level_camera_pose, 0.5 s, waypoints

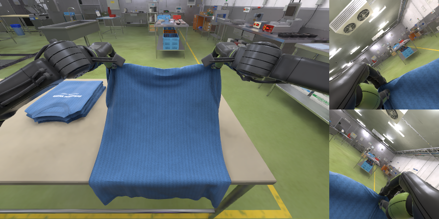R 192 185 485, 0 78 62, 0 -62 78, 0, tips 16 46 121, 23 59 126, 4 58 125, -13 52 122, -28 54 110. L -198 185 487, 0 79 62, 0 62 -79, 0, tips 17 -46 121, 19 -62 126, 5 -57 125, -12 -53 122, -28 -56 109. Base. Head 0 40. Camera 1253, 0 64 76, 100 0 0
R548546371500578562500438578000t500500500i500500500m500500500r500500500l500500500 L450546372500579562500562421000t500500500i500500500m500500500r500500500l500500500 B500500500 E500500

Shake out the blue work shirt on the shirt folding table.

R548549384500578562500438578000t503522488i497481492m500493497r500501500 L450549384t502478489i501518493m500506497r500499500l500499500 B501500500
